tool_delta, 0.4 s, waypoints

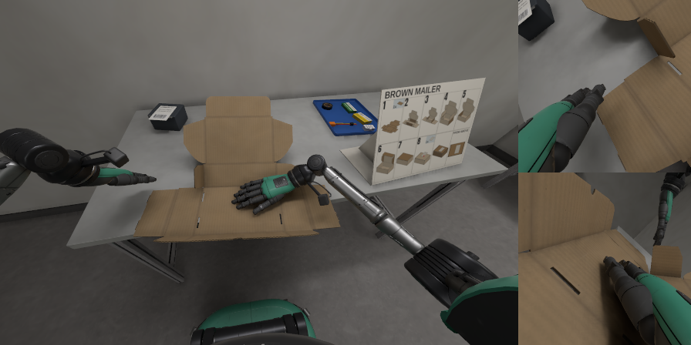R 26 515 302, -31 95 -5, -92 -31 -24, 30, tips 56 104 74, 27 143 97, 4 153 102, -18 144 98, -40 123 85. L -324 402 233, 6 94 -35, 7 -35 -93, 29, tips 55 -104 74, 27 -143 97, 4 -153 102, -17 -145 98, -40 -122 85. Base. Head -8 40. Camera 1272, 1 75 66, 100 -2 0

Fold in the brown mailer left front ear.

R502491515511502502485t499500500i499493507m496475520r500497504l500499500 L544488486501494516500t500500500i500500500r500499499l500500500 B500500500
